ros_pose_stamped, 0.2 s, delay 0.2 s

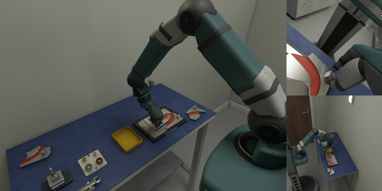R 463 21 82, 14 -11 -98, -99 6 -15, 3, tips 16 34 124, 16 59 125, 7 45 63. Camera 34 472 643, 63 -56 -54, -68 -73 -4
pose: {position: {x: 0.4627, y: 0.0209, z: 0.0821}, orientation: {x: -0.679, y: 0.729, z: -0.089, w: 0.013}}
gripper: {position: 0.0028}
thumb: {thumb_x: 0.0156, thumb_y: 0.0340, thumb_z: 0.1236}
index: {index_x: 0.0157, index_y: 0.0585, index_z: 0.1252}
middle: {middle_x: 0.0066, middle_y: 0.0450, middle_z: 0.0627}

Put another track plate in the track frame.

pose: {position: {x: 0.4624, y: 0.0276, z: 0.0727}, orientation: {x: -0.686, y: 0.722, z: -0.088, w: 0.014}}
gripper: {position: 0.0000}
thumb: {thumb_x: 0.0192, thumb_y: 0.0629, thumb_z: 0.1101}
index: {index_x: 0.0217, index_y: 0.0293, index_z: 0.1101}
middle: {middle_x: 0.0066, middle_y: 0.0449, middle_z: 0.0627}
